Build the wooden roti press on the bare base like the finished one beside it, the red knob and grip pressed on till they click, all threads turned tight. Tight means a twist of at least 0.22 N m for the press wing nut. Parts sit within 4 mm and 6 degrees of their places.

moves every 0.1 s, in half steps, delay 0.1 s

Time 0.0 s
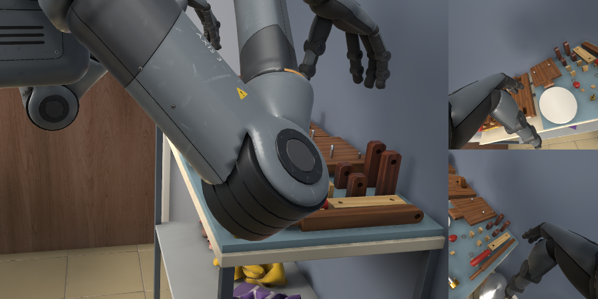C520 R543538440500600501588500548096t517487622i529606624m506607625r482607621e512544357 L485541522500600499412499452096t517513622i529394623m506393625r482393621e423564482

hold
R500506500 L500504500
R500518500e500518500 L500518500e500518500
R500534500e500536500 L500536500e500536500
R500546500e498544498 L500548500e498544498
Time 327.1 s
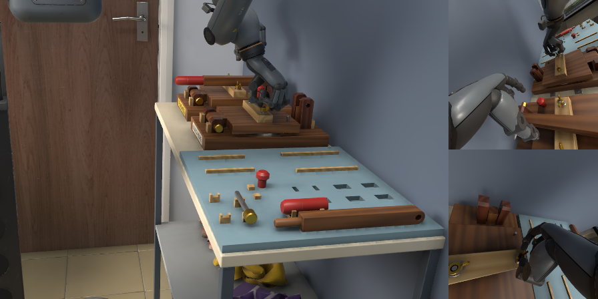C520 R528587567485598511585518451005t517531607i525563609m506544575r487540566e514479501 L524566645515598486428520566056t517503624i528405625m506456575r487459566e418504652

R497502496496448501500
R501492496496396499500e507466456
R499484496496382499500t500496502e504458453
R500482498496382499500t500499500e504462447
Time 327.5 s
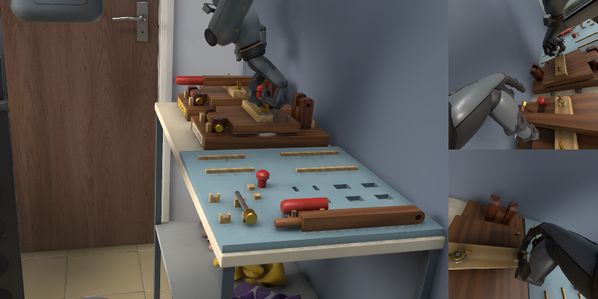C520 R528586567483598503598517487008t518529609i525563609m506544575r487540566e514478499 L524567646515598486428520566056t517503624i528405625m506456575r487459566e418504652

R500486500496382501500t499501499e502466447
R500494500498382500500t499502498e502486449
R502498500498380500500
R502502498498382500500t500501499
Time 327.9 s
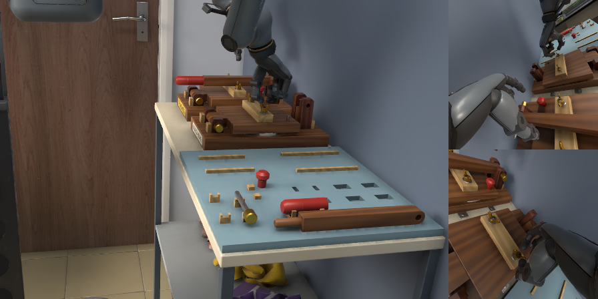C520 R528584567487598488572518567007t517529608i525563609m506544575r487540566e515472489 L524567646515598486428520566056t517503624i528405625m506456575r487459566e418504652

R501498504500384500500
R499496506500400500500
R499494508500422500500e482472562
R495498505498436500500e496506527
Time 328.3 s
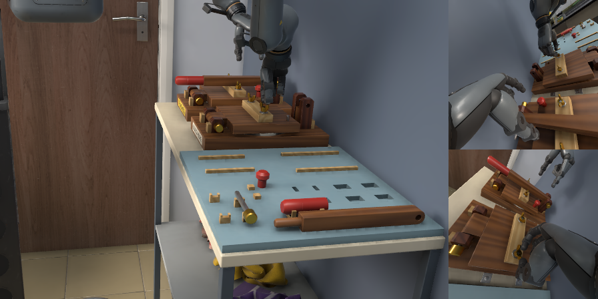C520 R529584568500599483502517599007t517530608i525563609m506544575r487540566e512463498 L524566646515598486428520566056t517503624i528405625m506456575r487459566e418504652

R495502495496436501500
R498502498498416502500e505534515
R494502503498394502500e513562506
R492512501496384501500e515584504
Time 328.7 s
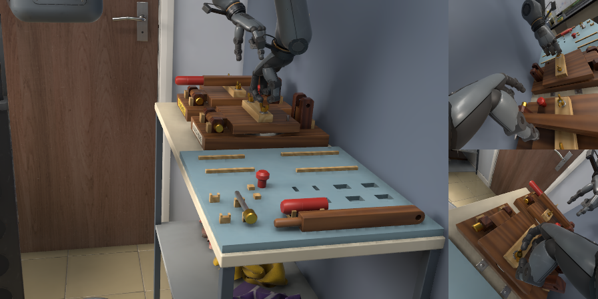C520 R529584568510599486447517583007t517530608i525563609m506544575r487540566e511466503 L524566645515598486428520566056t517503624i528405625m506456575r487459566e418504652

R496522499496400499500e507578517
R502524498498482500500e506544497
R502520500502570502500e509502466
R506514497504612501500
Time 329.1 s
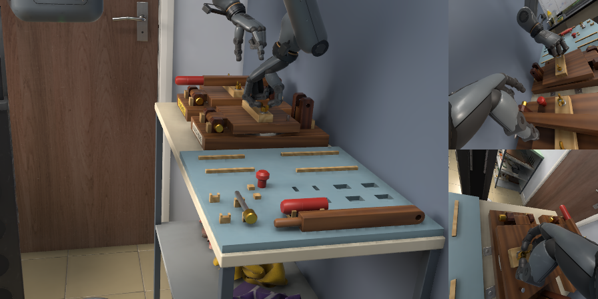C520 R528587568515598489419518556006t517530608i525561607m506544575r487540566e513479504 L524567646515598486428520566056t517503624i528405625m506456575r487459566e418504652

R509512494502622502500
R509512492502624502500
R509510492502624502500i500503504
R505508493504622501500
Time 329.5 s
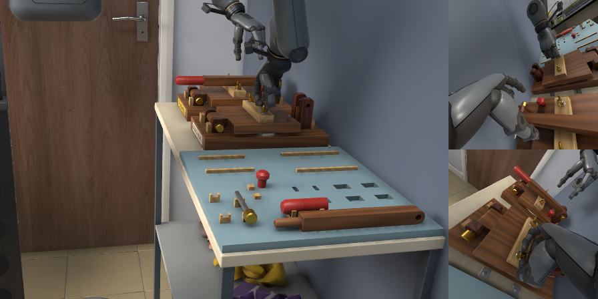C520 R528588568501598482492518598006t517530608i525561606m506544575r487540566e514472496 L524566646515598486428520566056t517503624i528405625m506456575r487459566e418504652

R505508493504622499500t501501500i500504505
R505506493504624501500i500505505e488480528
R502508489502624502500i500506506e505518495
R498510488500624502500i501507505e520562471
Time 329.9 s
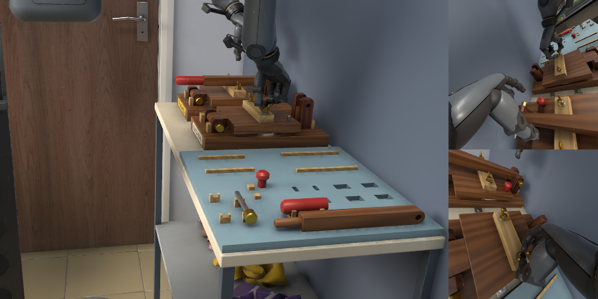C520 R528588568487599490571516569005t517530608i525560607m506544575r487540566e512464501 L524566646515598486428520566056t517503624i528405625m506456575r487459566e418504652

R495512485498622502500i501508505e520580472
R495514485499622504500
R494514487499624504500i501508505
R492514489499622504500e493540546
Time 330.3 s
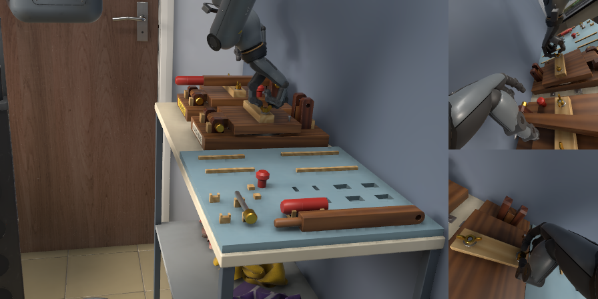C520 R528587568483599504598517488005t517530608i525561608m506544575r487540566e515476497 L524566646515598486428520566056t517503624i528405625m506456575r487459566e418504652

R491512491499606504500i500509505e492530540
R492508491498524502500e499508506
R498504490496434501500i501509505e506482473
R502496489496392501500e507468456
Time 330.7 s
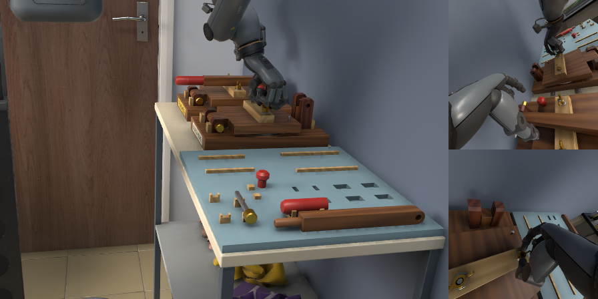C520 R528587568485598510585517451007t518530608i525564609m506544575r487540566e514481503 L524567646515598486428520566056t517503624i528405625m506456575r487459566e418504652

R503484495496384501500i500499499e506458446
R500482500498382500500i500494497e503462445
R500486500498380500500i500493497e502472447
R500494500498382500500i500496498e502488449
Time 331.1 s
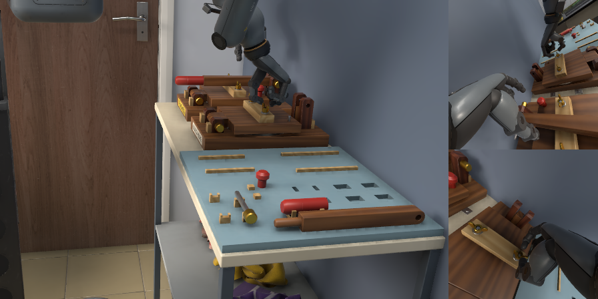C520 R528585567484598494592518534008t518530608i526565611m506544575r487540566e515473493 L524566646515598486428520566056t517503624i528405625m506456575r487459566e418504652

R502498500498382500500
R502500500498382500500
R499498504500386500500t500499500
R497496507500406500500
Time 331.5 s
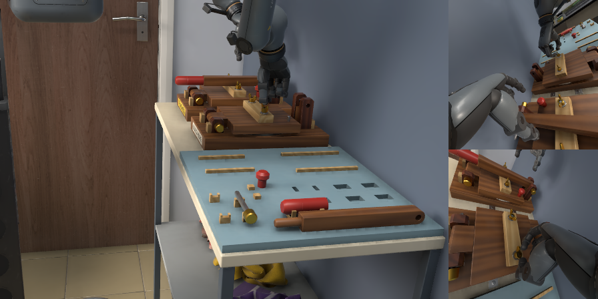C520 R529585567495598483532518593006t518531608i525564609m506544575r487540566e514468490 L525566645515598486428520566056t517503624i528405625m506456575r487459566e418504652

R497494509500430500500e483478557
R497496505500442500500i500499499e499510520
R497502494498440500500e504520510
R498502498498420502500e506534513
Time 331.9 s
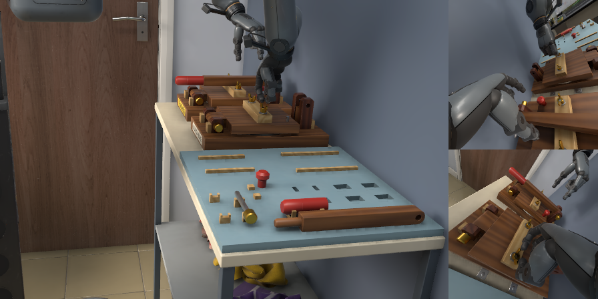C520 R529584568505598483479518596007t518530608i525563609m506544575r487540566e511463501 L524566646515598486428520566056t517503624i528405625m506456575r487459566e418504652

R494502503498396500500e511556508
R492512503496386501500e513580504
R494522499496388501500e508590513
R499516496498428500500e503562508
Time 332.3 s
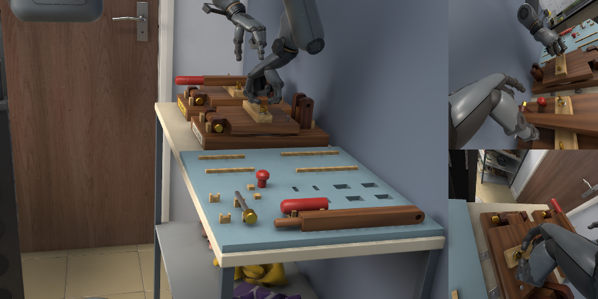C520 R528586568515598490418518554007t518530608i525562608m506544575r487540566e513474503 L524567646515598486428520566056t517503624i528405625m506456575r487459566e418504652

R500506498500474500500
hold
hold
R502506502500550500500e509504466
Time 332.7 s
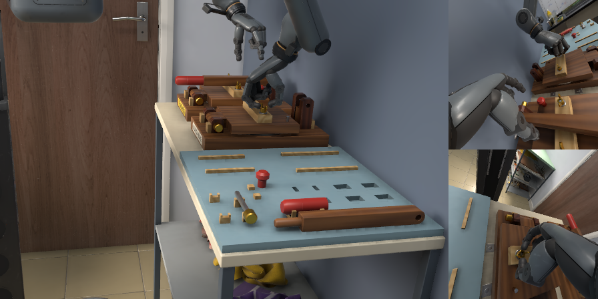C520 R528587568517598494408518535007t518530608i525563609m506544575r487540566e513482505 L524566646515598486428520566056t517503624i528405625m506456575r487459566e418504652

R506514501500600502500
R506510499504618501500
R506502497504620501500
R503498495504620501500i500500501
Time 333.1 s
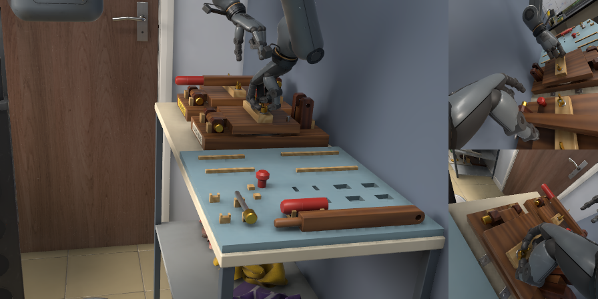C520 R529589568509598484451518585007t518530608i525563609m506544575r487540566e515480496 L525567645515598486428520566056t517503624i528405625m506456575r487459566e418503652

R502500498504616499500
R500500498504606499500
R500498498502594500500t500501500i500499500
R500498498502594502500e479458548
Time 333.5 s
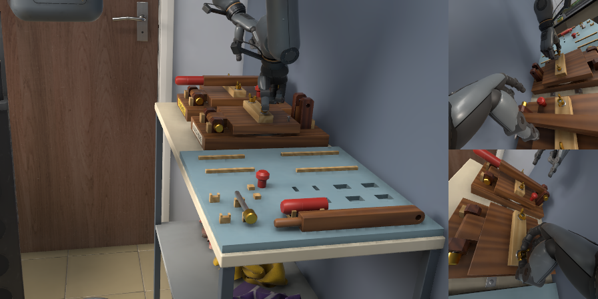C520 R529589567494598484530517594008t517529608i525563609m506544575r487540566e514469496 L524567646515598486428520566056t517503624i528405625m506456575r487459566e418503652

R500500498504604499500e485478535
R499502492502614500500e500510510
R497504492500618500500e516546483
R492506491500618502500t501502499e522576474
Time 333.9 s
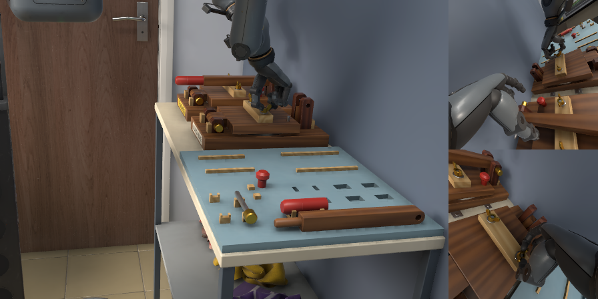C520 R528589567484599494588517544007t517529608i525562609m506544575r487540566e511464503 L524566646515598486428520566056t517503624i528405625m506456575r487459566e418504652

R493504493500618502500i500500499e514572496
R493504497500620502500e500550526
R494502501500620502500
R494498503500582500500
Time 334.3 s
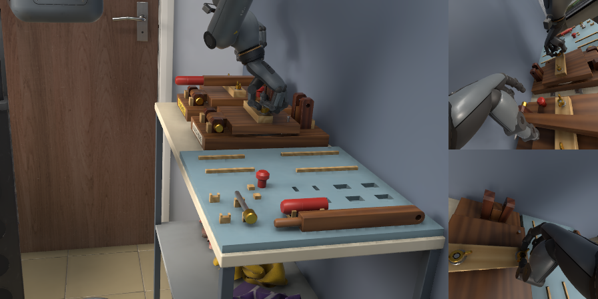C520 R528589566484598508589518459006t517530607i525562608m506544575r487540566e514477502 L524567646515598486428520566056t517503624i528405625m506456575r487459566e418504652

R500494502500490500500e500494500
R504490501500414500500e505464469
R506482499498384500500t501500500e506458452
R502480500498380500500e504462451
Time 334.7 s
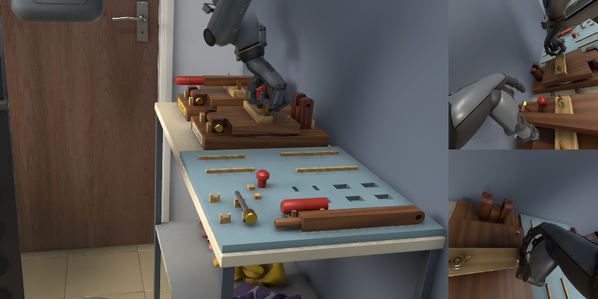C520 R528588566483598505595518475006t517531607i525563608m506544575r487540566e514477502 L524567646515598486428520566056t517503624i528405625m506456575r487459566e418503652

R501484504498380500500t500499500e506478436
R503490506498380500500e506494436
R503496504498380500500e504500447
R503498504500380500500
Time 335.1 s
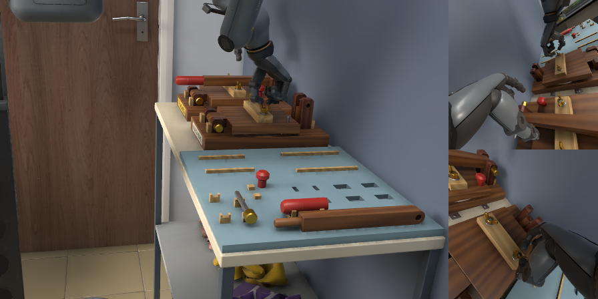C520 R528585566486598488579518558006t518530607i525563608m506544575r487540566e515472490 L524567646515598486428520566056t517503624i528405625m506456575r487459566e418504652

R501498506500380500500
R502496510500390500500
R504494512502414500500e477456581
R502494510502434500500i500500501e489490544
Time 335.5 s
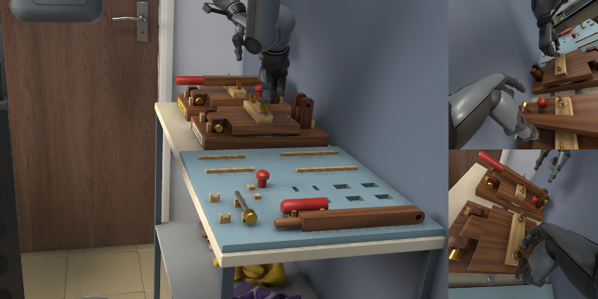C520 R529585567499598482510518598006t518530607i525562608m506544575r487540566e512464495 L524566645515598486428520566056t517503624i528405625m506456575r487459566e418504652

R498498502498442500500e499512520
R499502496498438500500
R498502500498416500500e506536513
R493502507498394500500e513562504
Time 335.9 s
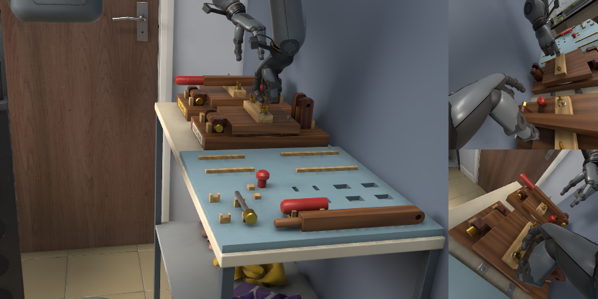C520 R529584567507598484463517591007t518530607i525563609m506544575r487540566e511464503 L524566645515598486428520566056t517503624i528405625m506456575r487459566e418504652

R492514503496384501500e513586506
R498522498496394501500e508590509
R499518494498438500500e503558506
R501514492498480500500i500503503e500524502
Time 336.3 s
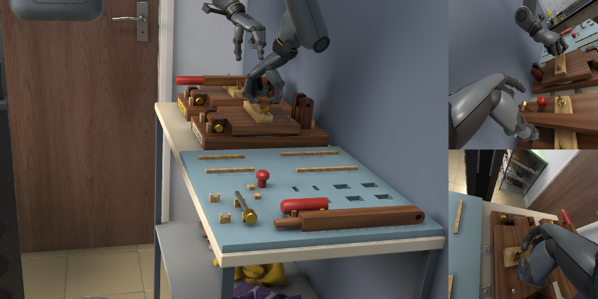C520 R528586569516598494409517538005t518530607i525559606m506544575r487540566e513479505 L524567646515598486428520566056t517503624i528405625m506456575r487459566e418503652

Re500508500
R505512493i500505504 L504500497
hold
R503514493i500505505
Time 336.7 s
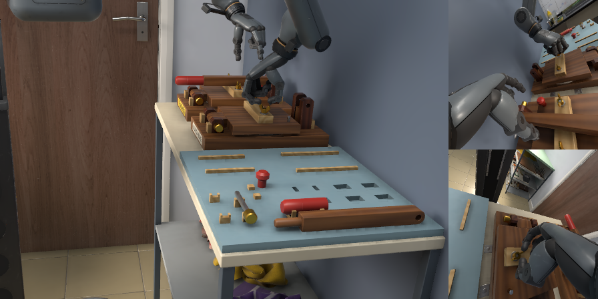C520 R528585569516598493408517535006t518530607i525561606m506544575r487540566e513482505 L524566646515598486428520566056t517503624i528405625m506456575r487459566e418504652

R503514493500496500500i500505505
R501516492500484500500 L502500500
R500518488500476498500i501506506e502520498
R502522489500494498500e506528485
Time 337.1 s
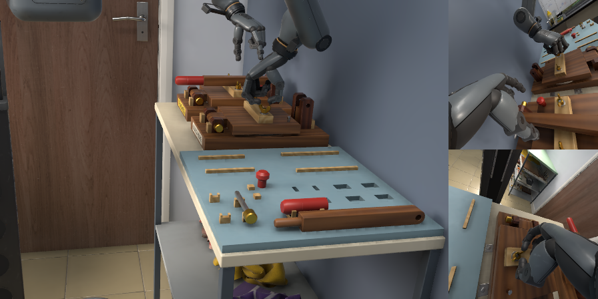C520 R528585569516599495405517528006t518530607i525561606m506544575r487540566e513482506 L524566646515598486428520566056t517503624i528405625m506456575r487459566e418504652

R505526491500522500500i501507507e508528474
R509530492502550500500e508514464
R511530492502570500500i501509508e510500460
R513530492500580500500i501510508e508492460
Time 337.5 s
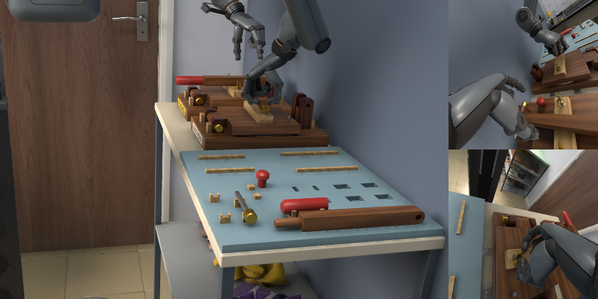C520 R527586568515599492414517547005t518530607i525559606m506544575r487540566e514484501 L524566645515598486428521566056t517503624i528405625m506456575r487459566e418504652

R513530492500582500500i501511509
R513530492500582500500
R511528490500582500500i501512509
R509528491500582500500i501513510
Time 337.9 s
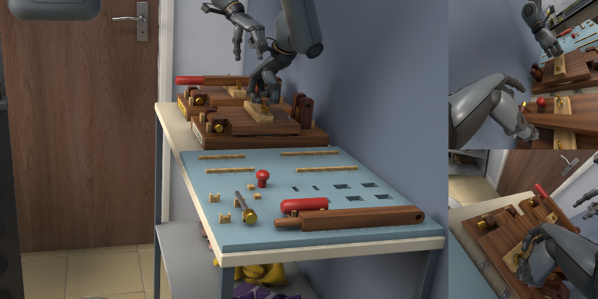C520 R528586568508599485455517588005t518530607i525559606m506544575r487540566e515479493 L524566645515598486428521566056t517503624i528405625m506456575r487459566e418503652

R506528489500580500500i501514510
R504528489500580500500i501515510
R502528489500582502500
R501528492500580502500i501516510
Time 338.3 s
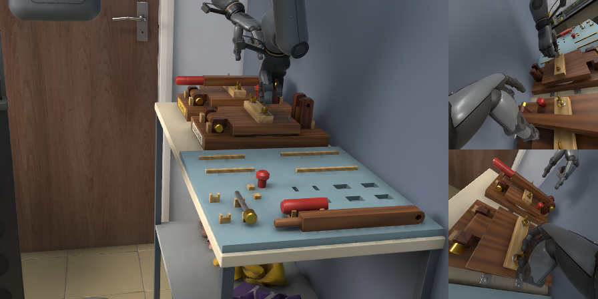C520 R529586568498599484511516598005t518530607i525559606m506544575r487540566e514471493 L524566645515598486428520566056t517503624i528405625m506456575r487459566e418503652

R501526494500578502500e482472554
R501526492498580502500i501517510e485482543
R500526490496578503500i502518510e491498532
R500528488496564503500i502519510e499512518
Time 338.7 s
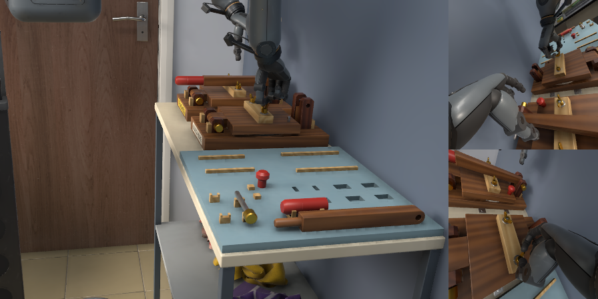C520 R529586568489599489563516576005t518530607i525559606m506544575r487540566e511462501 L524566645515598486428520566056t517503624i528405625m506456575r487459566e418504652

R498528488496550503500i502520510e504518510
R498528488496542503500e505522505
R498530488496540503500i502520510e508528499
R498530488497540505500e510532496
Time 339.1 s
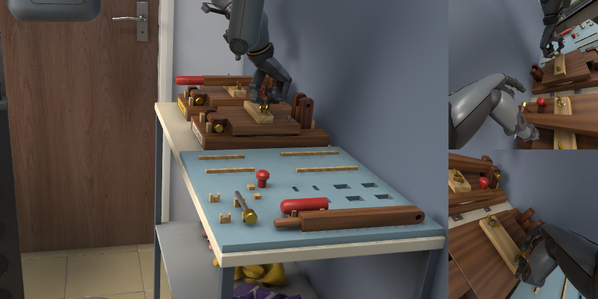C520 R528586567486599493585515550005t518530607i525560606m506544575r487540566e511463502 L524566645515598486428520566056t517503624i528405625m506456575r487459566e418504652

R496530488497540505500i502520510e511536494
R496530488497540505500e511540494
R496532488497540505500e511546494
R496532488497540507500e510546496
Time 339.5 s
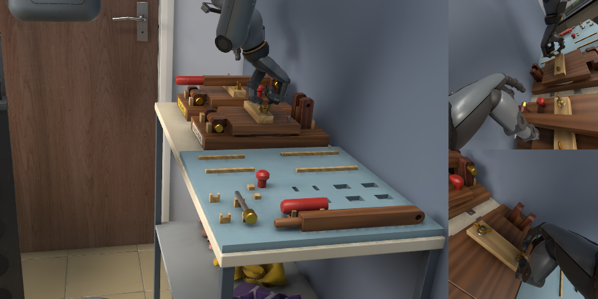C520 R528585568485599498596515525006t518530607i525562607m506544575r487540566e512467500 L524566645515598486428521566056t517503624i528405625m506456575r487459566e418504652

R496532486495540507500e509548494
R496532486495540507500e506540501
R496532488497540507500e502528512
R494534489497540507500e499524520
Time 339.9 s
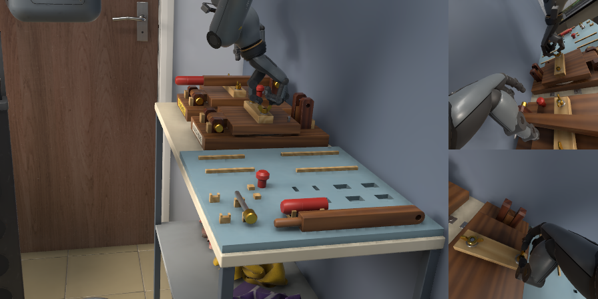C520 R528585568485599502599515497007t518530607i525562607m506544575r487540566e514473498 L524566646515598486428520566056t517503624i528405625m506456575r487459566e418504652

R494534489497540507500
R492532489497540507500
R492532489497540507500
R492534489497540509500i501516509
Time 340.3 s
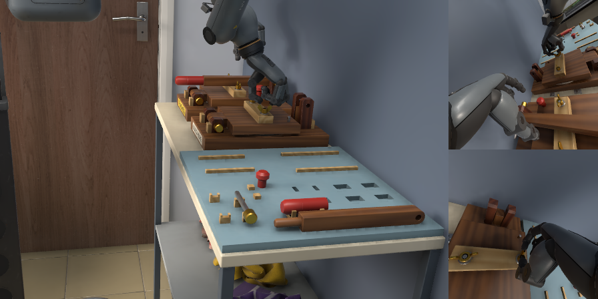C520 R528585568486599507594515470007t518530607i526563607m506544575r487540566e514475502 L524566646515598486428521566056t517503624i528405625m506456575r487459566e418504652

R492534489497540509500
R492534489497540507500i501515509e497526519
R490534489499538506500e497520517
R491534491499538508500i501514509
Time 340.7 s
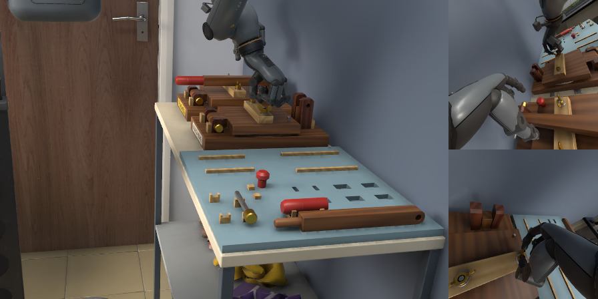C520 R529585568489599511582515445007t518530607i526563607m506544575r487540566e513477504 L524566645515598486428520566056t517503624i528405625m506456575r487459566e418504652

R489534492499540508500
R489534492499540508500
R487534492499538508500i501513509
R487534494499536508500
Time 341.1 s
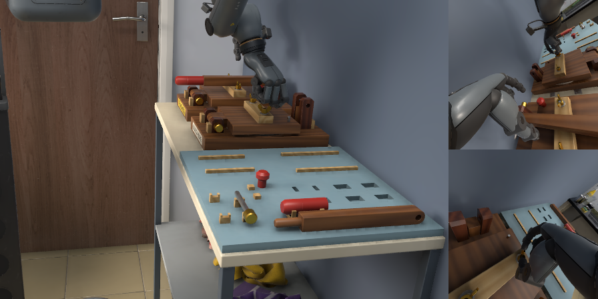C520 R529585567492599515564516425007t518530607i526563607m506544575r487540566e513480507 L524566645515598486428520566056t517503624i528405625m506456575r487459566e418504652

R487534494499534508500i501512509
R487534496499522508500
R487534496i501511509
hold
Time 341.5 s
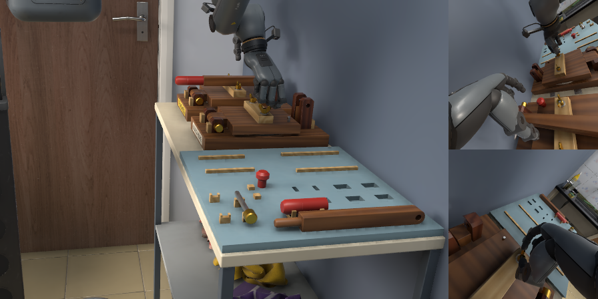C520 R529585567495599516549516414007t518530607i525563607m506544575r487540566e512482508 L524566645515598486428520566056t517503624i528405625m506456575r487459566e418504652

hold
R487530496i501511509
R487518494499498508500e500500500
R491504493499496506500i501511509
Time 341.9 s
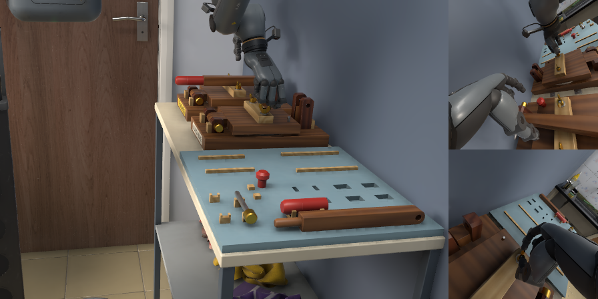C520 R529585567494599516549517414007t518530607i525563608m506544575r487540566e512482508 L524566645515598486428520566056t517503624i528405625m506456575r487459566e418504652

R493498493i501510508
R492496491499492504500i501508505
R494500491499464504500i501507504
R498504490498432502500
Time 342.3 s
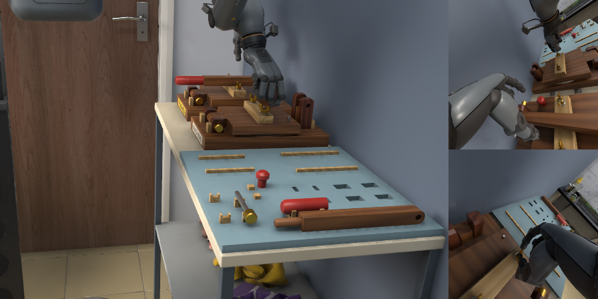C520 R528583567491599515555517419009t518530607i526568614m506544575r487540566e512479507 L524567646515598486428520566056t517503624i528405625m506456575r487459566e417503652

R502506489498406500500e506472465 L502498498
R505508493498392500500i500501499e505466459
R504506497498392500500i500494496e505476459 L502502500
R500508500498400500500i500493495 L498502500
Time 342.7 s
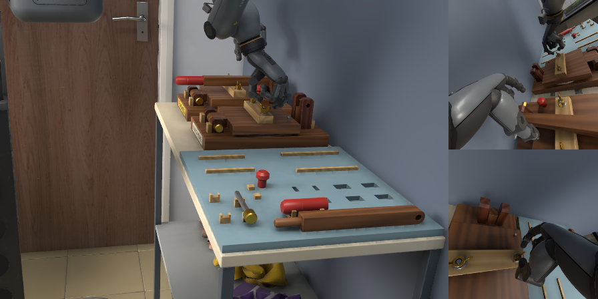C520 R528584566483598505595518474011t518530607i526571615m506544575r487540566e514474501 L525566646515598486428520566056t517503624i528405625m506456575r487459566e418504652

R498514498498424500500i500493495
R500518498500452500500
R500520498500484500500e502510498
R500520500500506500500e500510512
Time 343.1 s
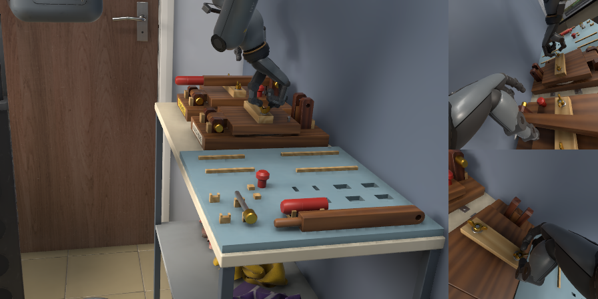C520 R528587565483598496596518522007t518530607i525563609m506544575r487540566e515473494 L524566645515598486428520566056t517503624i528405625m506456575r487459566e418504652

R498512500500510500500
hold
R500500498502502500500
R500500498
